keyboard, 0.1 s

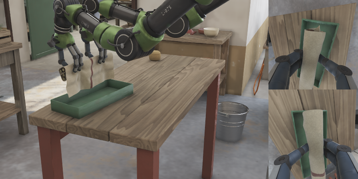R -154 357 1409, 28 94 -20, 77 -34 -53, 12, tips 0 -14 144, 12 15 146, -12 15 146. L -240 358 1284, 30 94 -18, -80 35 48, 14, tips 0 14 144, 12 -16 147, -12 -18 146. Base. Camera 511, 0 33 94, 100 1 0

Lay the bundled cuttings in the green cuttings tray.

R> a2 f6 w1 l1 x12 L> a1 f6 w1 x14
